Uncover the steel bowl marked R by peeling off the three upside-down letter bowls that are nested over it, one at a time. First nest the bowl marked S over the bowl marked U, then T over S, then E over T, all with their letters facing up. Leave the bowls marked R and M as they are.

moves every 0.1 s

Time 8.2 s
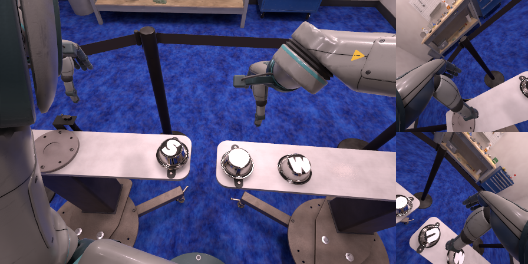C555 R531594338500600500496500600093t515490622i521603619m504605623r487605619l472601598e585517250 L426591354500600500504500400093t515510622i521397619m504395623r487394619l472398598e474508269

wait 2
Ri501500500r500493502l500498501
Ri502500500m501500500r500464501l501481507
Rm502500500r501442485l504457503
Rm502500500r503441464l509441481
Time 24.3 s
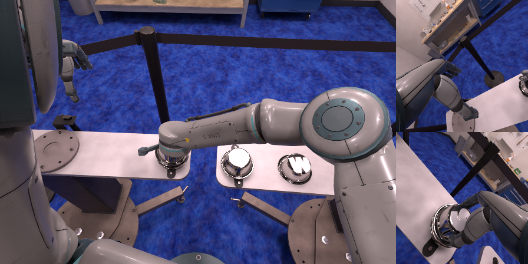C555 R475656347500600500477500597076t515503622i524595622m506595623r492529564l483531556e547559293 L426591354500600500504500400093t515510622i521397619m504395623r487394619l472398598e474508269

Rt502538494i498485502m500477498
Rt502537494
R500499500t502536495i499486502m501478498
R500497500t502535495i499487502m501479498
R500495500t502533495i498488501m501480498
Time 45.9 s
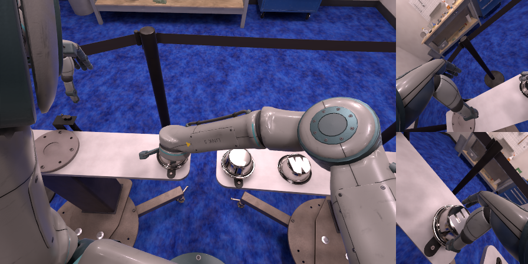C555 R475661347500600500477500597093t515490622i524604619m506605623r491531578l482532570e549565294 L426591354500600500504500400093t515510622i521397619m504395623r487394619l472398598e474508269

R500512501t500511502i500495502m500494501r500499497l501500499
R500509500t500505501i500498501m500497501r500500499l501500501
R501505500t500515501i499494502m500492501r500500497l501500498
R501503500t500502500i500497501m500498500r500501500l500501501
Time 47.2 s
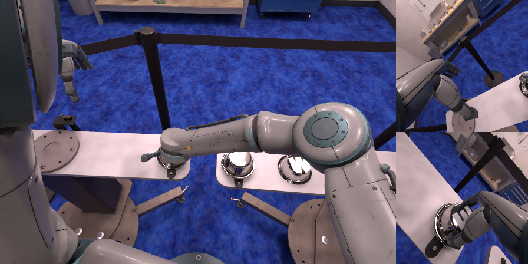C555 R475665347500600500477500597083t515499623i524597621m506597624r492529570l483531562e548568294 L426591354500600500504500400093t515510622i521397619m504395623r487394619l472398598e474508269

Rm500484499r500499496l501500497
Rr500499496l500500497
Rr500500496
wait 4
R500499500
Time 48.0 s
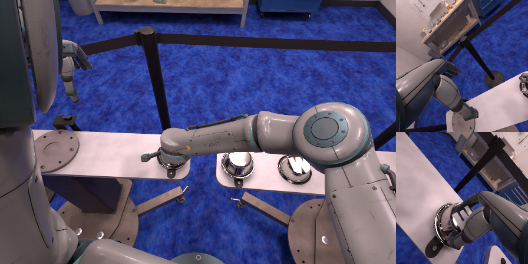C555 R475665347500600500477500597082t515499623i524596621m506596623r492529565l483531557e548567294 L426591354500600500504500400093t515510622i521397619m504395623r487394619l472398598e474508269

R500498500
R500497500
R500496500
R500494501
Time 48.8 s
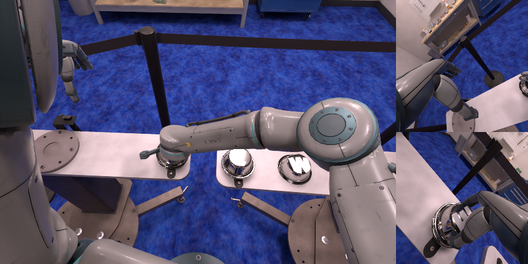C555 R475661347500600500477500597082t515499623i524596621m506596623r492529565l483531557e549565294 L426591354500600500504500400093t515510622i521397619m504395623r487394619l472398598e474508269

R499492500
R500492500
R500493500
R500494500
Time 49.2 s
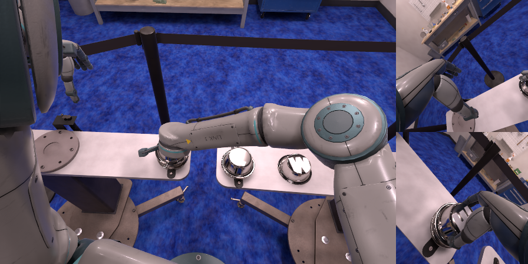C555 R475657347500600500477500597082t515499623i524596621m506596623r492529565l483531557e549563293 L426591354500600500504500400093t515510622i521397619m504395623r487394619l472398598e474508269

R500495500
R500496500
R500497500t501533498r500500498l501500500
hold
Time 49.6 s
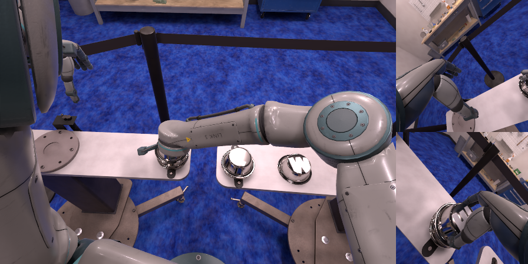C555 R475656347500600501477500597082t515499623i524596621m506596623r492529565l483531557e549561293 L426591354500600500504500400093t515510622i521397619m504395623r487394619l472398598e474508269

hold
hold
R500498500
R500496500
R500493500499500499500
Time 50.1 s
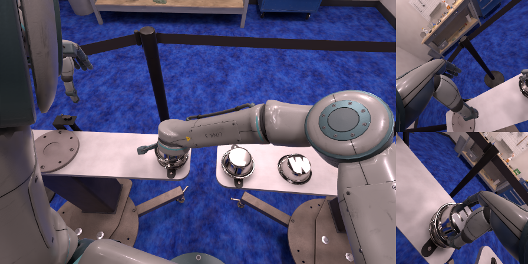C555 R475655347500600500477500597082t515499623i524596621m506596623r492529564l483531557e550561293 L426591354500600500504500400093t515510622i521397619m504395623r487394619l472398598e474508269

R500489499
R500485499
R501482500
R508484499499500500500
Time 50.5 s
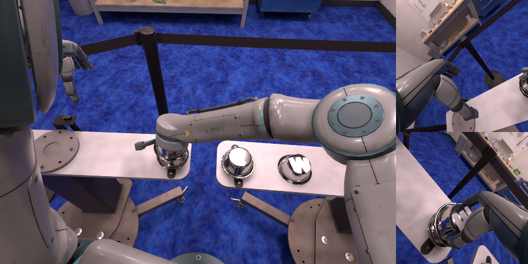C555 R475649347501600500477501597082t515499623i524596621m506596623r492529564l483531557e551557292 L427591354500600500504500400093t515510622i521397619m504395623r487394619l472398598e474508269

R516487498
R523491497
R527494496i499486502
R531497495499500499500
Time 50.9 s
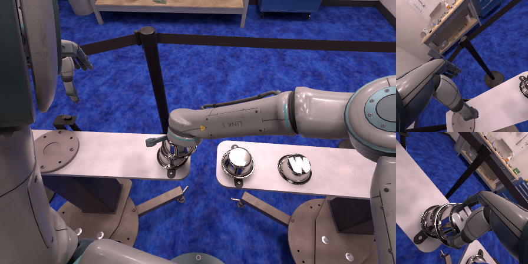C555 R484645345501600499477501597082t515499623i524596621m506596623r492529564l483531557e559552290 L426591354500600500504500400093t515510622i521397619m504395623r487394619l472398598e474508269

R534497494e529495493
R535498494e531495491
R536499495499500500500
R536498495
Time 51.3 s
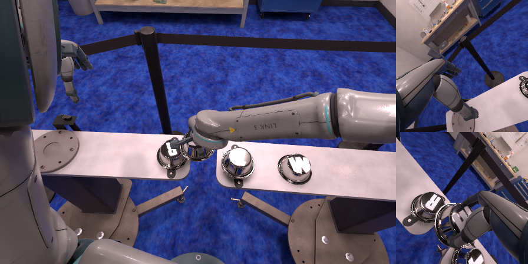C555 R499644343501600498477502597082t515499623i524596621m506596623r492529564l483531557e571549286 L426591354500600500504500400093t515510622i521397619m504395623r487394619l472398598e474508269

R537498495499500499500
R536498495
R536500494
R535501494
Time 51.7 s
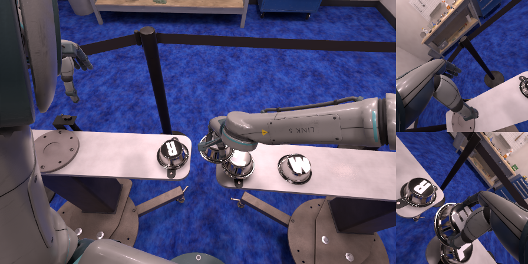C555 R515643340502600498477503597082t515499623i524596621m506596623r492529564l483531557e583546280 L426591354500600500504500400093t515510622i521397619m504395623r487394619l472398598e474508269

R535501495
R533502496e524501484
R529504496
R522510497
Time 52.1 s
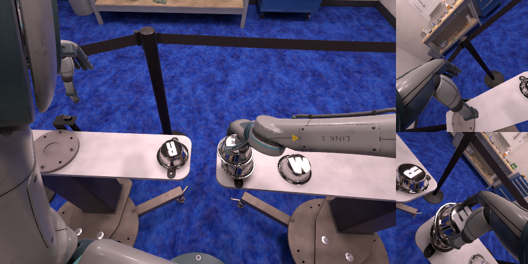C555 R530644339502600497477503597082t515499623i524596621m506596623r492529564l483531557e593547273 L426591354500600500504500400093t515510622i521397619m504395623r487394619l472398598e474508269

R513516498
R505518499
R500518500
R500515500
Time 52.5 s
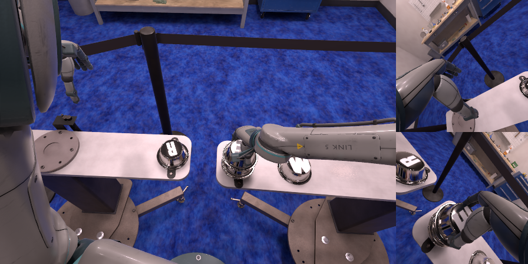C555 R533652338502600497477503597082t515499623i524596621m506596623r492529564l483531557e595551274 L427591354500600500504500400093t515510622i521397619m504395623r487394619l472398598e474508269

R501512499
R501511500
R500511500
R499510500
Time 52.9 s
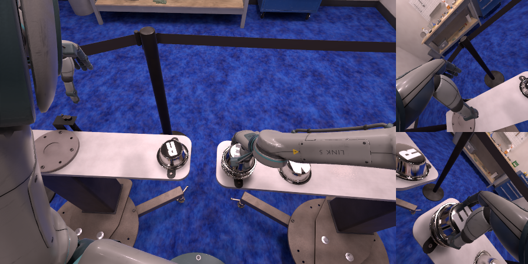C555 R533657338502600497477503597082t515499623i524596621m506596623r492529564l483531557e594555276 L426591354500600500504500400093t515510622i521397619m504395623r487394619l472398598e474508269

R499509499
R500508500
R501507500
R500505500
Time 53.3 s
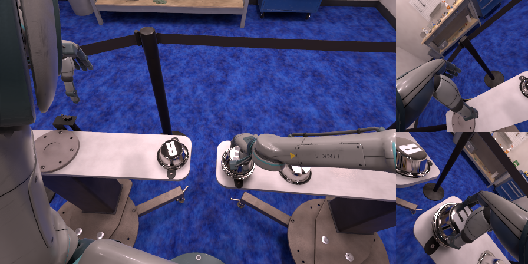C555 R533661338502600497477503597082t515499623i524596621m506596623r492529564l483531557e594557277 L426591354500600500504500400093t515510622i521397619m504395623r487394619l472398598e474508269

R500504500
R500504500
R500503500
hold
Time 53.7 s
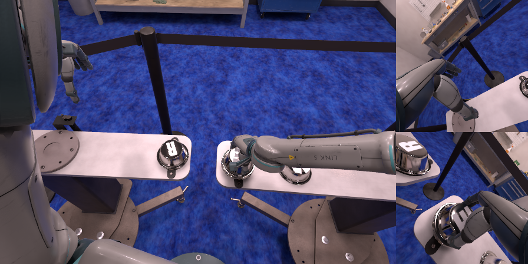C555 R533662338502600497477503597082t515499623i524596621m506596623r492529564l483531557e594559277 L426591354500600500504500400093t515510622i521397619m504395623r487394619l472398598e474508269

R500500500t500533498i499487502m501483500
hold
hold
Rt500517500i499494501m500491500r500500499
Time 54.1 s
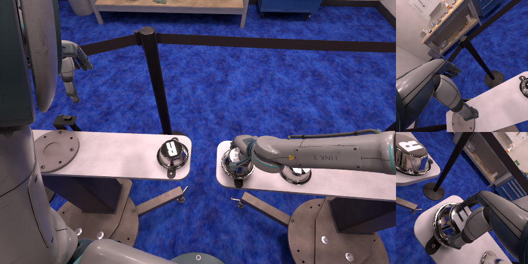C555 R533662338502600497477503597082t514499623i524596621m506596624r492529564l483531557e594559277 L426591354500600500504500400093t515510622i521397619m504395623r487394619l472398598e474508269

Rt501500500i499500500m499500500r501500500
Rt501498500i500502500m500502500r499500500
Rt500496500i500504499m500504500r499500500
Rt500495500i500510496m500507500r499500503l500500502
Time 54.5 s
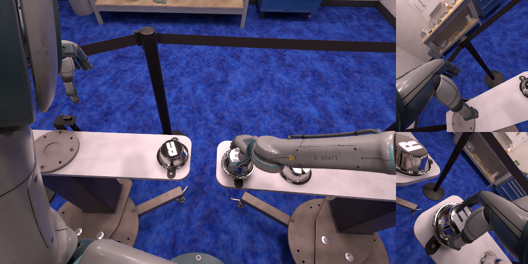C555 R533662338502600497477503597087t515496623i524599621m506599624r492528565l483531557e594559277 L426591354500600500504500400093t515510622i521397619m504395623r487394619l472398598e474508269

Rt500495500r500501505l500500508
Ri500504498r500501505l500500506
Rt500498499i500499500m500501499l499501509
Ri500498501r499502505
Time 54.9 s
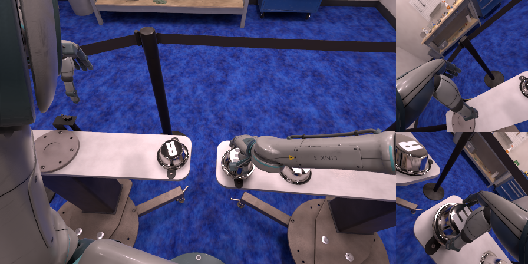C555 R533662338502600497477503597093t515491623i524605618m506604623r492529571l482531564e594559277 L426591354500600500504500400093t515510622i521397619m504395623r487394619l472398598e474508269

Rr499502505l500501506
Ri500499501r499501503
Rt500499500r500500502l501501502
Rr500500502l501501502
R500499500
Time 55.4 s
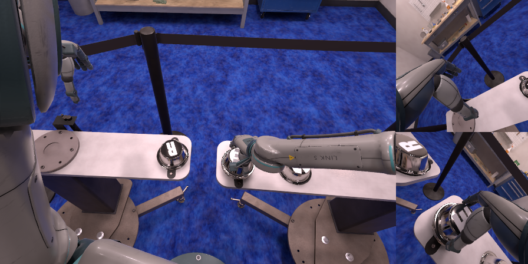C555 R533662338502600497477503597093t515490622i524604619m506605623r492531577l482532570e594559277 L426591354500600500504500400093t515510622i521397619m504395623r487394619l472398598e474508269

R500497500e504501497
R500493500e503498497
R499489500
R499483500
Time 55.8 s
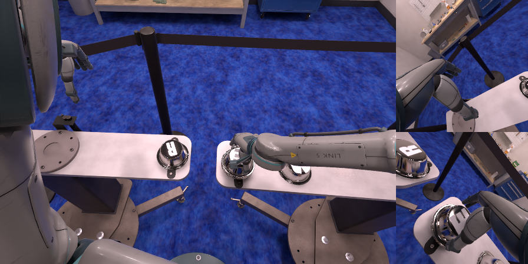C555 R533659338502600497477503597093t515490622i524604619m506605623r491531578l482532571e595557276 L426591354500600500504500400093t515510622i521397619m504395623r487394619l472398598e474508269

R500479500
R500476501
R500473500
R501470500
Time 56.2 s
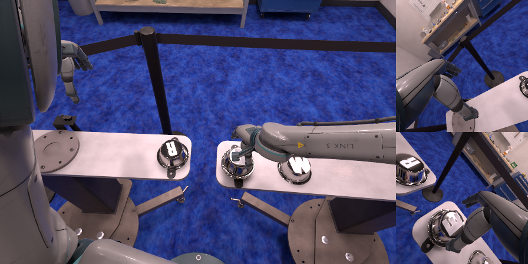C555 R533647338502600498477503597093t515490622i524604619m506605623r491531578l482532571e595549273 L426591354500600500504500400093t515510622i521397619m504395623r487394619l472398598e474508269

R504468499e504481485
R507468499
R510468498
R511469497
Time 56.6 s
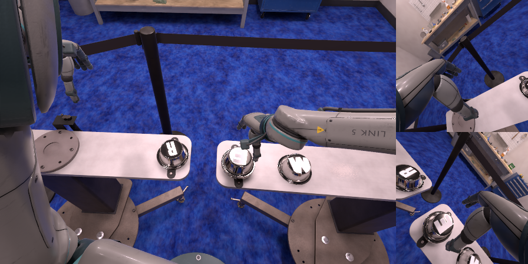C555 R536633337502600498477503597093t515490622i524604619m506605623r491531578l482532571e597541266 L426591354500600500504500400093t515510622i521397619m504395623r487394619l472398598e474508269

R511471497
R511473497
R510475497
R509479497
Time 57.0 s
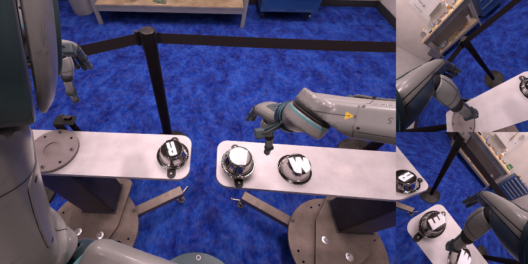C555 R541622336502600498477503597093t515490622i524604619m506605623r491531578l482532571e600535257 L426591354500600500504500400093t515510622i521397619m504395623r487394619l472398598e474508269

R507484497
R505488498
R504492499
R502496499
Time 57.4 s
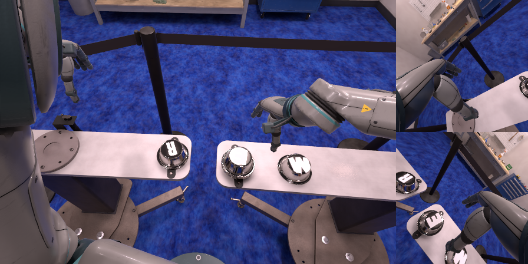C555 R543617335502600497477503597093t515490622i524604619m506605623r491531578l482532571e602534253 L426591354500600500504500400093t515510622i521397619m504395623r487394619l472398598e474508269

hold
R500499500
hold
hold
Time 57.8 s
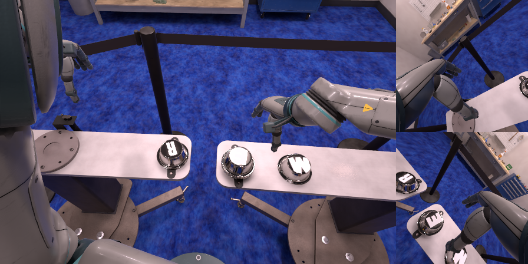C555 R543617335502600497477503597093t515490622i524604619m506605623r491531578l482532571e602533253 L427591354500600500504500400093t515510622i521397619m504395623r487394619l472398598e474508269

hold
hold
hold
hold
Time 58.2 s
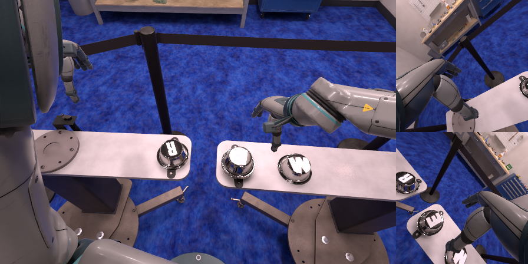C555 R543617335502600497477503597093t515490622i524604619m506605623r491531578l482532571e602533253 L426591354500600500504500400093t515510622i521397619m504395623r487394619l472398598e474508269

hold
hold
hold
hold
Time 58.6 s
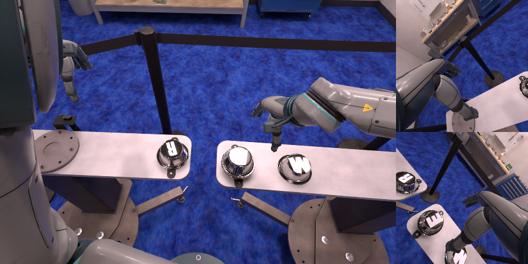C555 R543617335502600497477503597093t515490622i524604619m506605623r491531578l482532571e602533253 L426591354500600500504500400093t515510622i521397619m504395623r487394619l472398598e474508269

done
